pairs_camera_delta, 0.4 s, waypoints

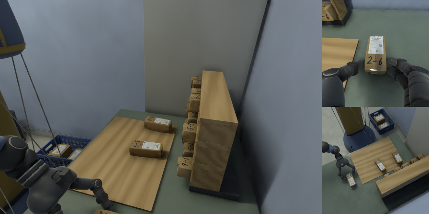R -165 290 439, 66 72 22, -24 48 -85, 67, tips 0 -45 177, 15 44 178, -15 44 178. Base. Camera 503, 2 -88 -47

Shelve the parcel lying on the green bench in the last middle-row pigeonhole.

position x=+0 y=+2 z=+1 rotation rx=+0.0 ry=+0.0 rz=-0.1 grip=-5 thumb thumb_x=+0 thumb_y=+4 thumb_z=+0 index index_x=+0 index_y=-4 index_z=+0 middle middle_x=+0 middle_y=-5 middle_z=+0 | base forward=+0 left=+0 turn_left=+0.0
